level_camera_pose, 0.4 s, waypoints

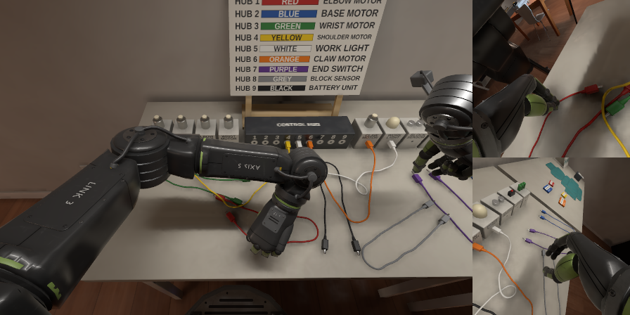R 426 406 287, 0 100 3, 100 0 -1, 23, tips 15 28 125, 24 66 126, 6 65 126, -10 41 66, -21 39 60. L 50 534 169, -3 100 2, 57 0 82, 0, tips 15 -42 126, 24 -47 125, 7 -48 126, -10 -41 64, -21 -40 58. Base. Head 0 52. Camera 551, 0 79 62, 100 0 0
R607602322500600503600500499023t500500500i500500500m500500500r500500500l500500500 L513634292497600502557500582000t500500500i500500500m500500500r500500500l500500500 B500500500 E500500

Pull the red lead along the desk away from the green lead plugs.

R606601322500600503600500499022m500500499 L509634289496600500531501595000t501484495i498505498m499507496r500500496l501500496
